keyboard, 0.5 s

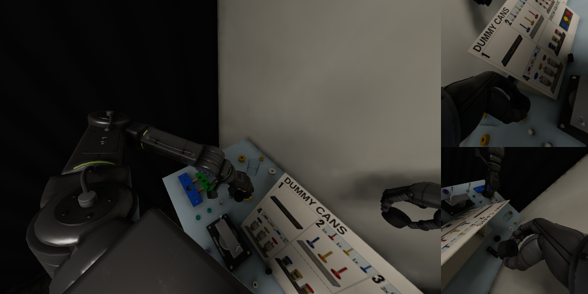R 393 337 117, 0 100 0, -54 0 84, 31, tips 12 16 104, 20 60 105, 6 59 106, -8 36 47, -18 35 43. L 68 497 241, 0 100 0, -100 0 1, 31, tips 14 -16 105, 20 -59 105, 6 -60 105, -8 -36 47, -18 -35 43. Base. Head 35 46. Camera 658, 0 72 69, 100 0 0

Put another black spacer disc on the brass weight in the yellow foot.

R> a1 w1 x15 L> a1 w1 x15 thumb -1 0 0 B -21 -22 -0.8
